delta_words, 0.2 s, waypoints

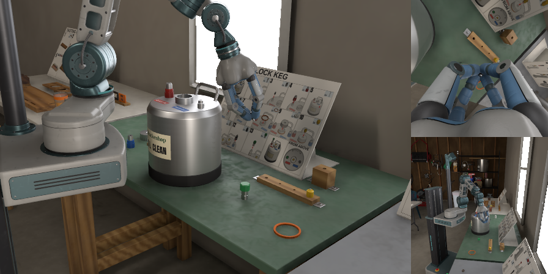R 120 337 1123, 36 93 0, 60 -23 -76, 5, tips 0 -10 158, 13 0 158, 0 14 158, -12 0 157. Base. Camera 554, 0 34 94, 100 -1 0

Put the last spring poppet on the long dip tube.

R left 43 up 32 away 15 tipnear 4 ccw 12 tipleft 3 close 5t500510495i487500494m500486493r512500494
